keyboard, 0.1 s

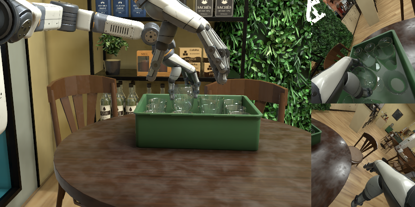R 52 85 574, 0 100 0, 100 0 -8, 96, tips 15 -12 123, 21 106 124, 4 106 125, -13 107 122, -28 104 102. L 90 222 1057, 1 100 -2, -93 0 -38, 63, tips 16 -7 125, 21 -86 126, 4 -85 126, -13 -81 122, -28 -82 110. Camera 1109, 0 23 97, 100 0 0

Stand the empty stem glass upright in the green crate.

L> z2 thumb 0 4 0 index 0 -3 0 middle 0 -3 0 ring 0 -3 0 little 0 -2 0
